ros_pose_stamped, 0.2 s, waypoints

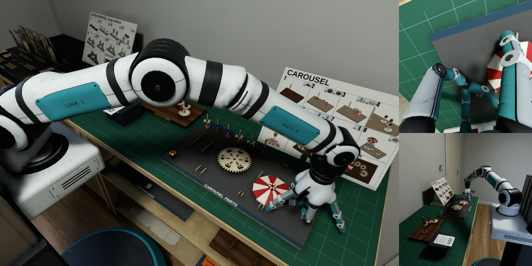R 457 -588 35, 0 0 -100, 95 32 0, 10, tips 0 -13 132, 96 -31 142, 9 11 131, -7 11 132, -100 -32 140. Base. Camera -31 -570 644, 61 45 -65, 60 -80 1
pose: {position: {x: 0.4565, y: -0.5880, z: 0.0346}, orientation: {x: -0.583, y: -0.812, z: -0.001, w: 0.001}}
gripper: {position: 0.0104}
thumb: {thumb_x: 0.0000, thumb_y: -0.0130, thumb_z: 0.1315}
index: {index_x: 0.0957, index_y: -0.0311, index_z: 0.1418}
middle: {middle_x: 0.0086, middle_y: 0.0106, middle_z: 0.1314}
ring: {ring_x: -0.0070, ring_y: 0.0109, ring_z: 0.1318}
little: {little_x: -0.0999, little_y: -0.0324, little_z: 0.1400}
base: {forward: 0.0000, left: 0.0000, turn_left: 0.000}

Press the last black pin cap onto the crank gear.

pose: {position: {x: 0.4637, y: -0.5445, z: 0.0619}, orientation: {x: -0.585, y: -0.811, z: -0.001, w: 0.000}}
gripper: {position: 0.0000}
thumb: {thumb_x: 0.0000, thumb_y: 0.0036, thumb_z: 0.1164}
index: {index_x: 0.0887, index_y: -0.0288, index_z: 0.1453}
middle: {middle_x: -0.0024, middle_y: -0.0024, middle_z: 0.1184}
ring: {ring_x: 0.0027, ring_y: -0.0030, ring_z: 0.1180}
little: {little_x: -0.0997, little_y: -0.0323, little_z: 0.1405}
base: {forward: -0.0001, left: -0.0004, turn_left: 0.000}
